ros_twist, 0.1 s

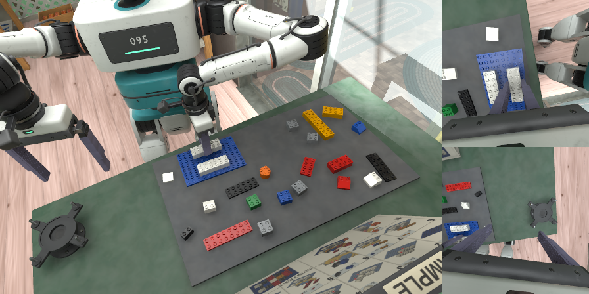R 495 -154 237, 0 0 -100, 0 -100 0, 128. L 329 128 43, 0 0 -100, -97 -23 0, 30. Base. Camera 895 177 718, -64 0 -77, 13 99 -10

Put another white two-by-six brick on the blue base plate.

right_twist: {linear: {x: 0.000, y: 0.000, z: 0.000}, angular: {x: 0.00, y: 0.00, z: 0.00}}
right_gripper: {position: 0.128}
left_twist: {linear: {x: 0.009, y: 0.004, z: -0.021}, angular: {x: 0.00, y: 0.00, z: 0.00}}
left_gripper: {position: 0.021}
cmd_vel: {linear: {x: 0.000, y: 0.000}, angular: {z: 0.00}}
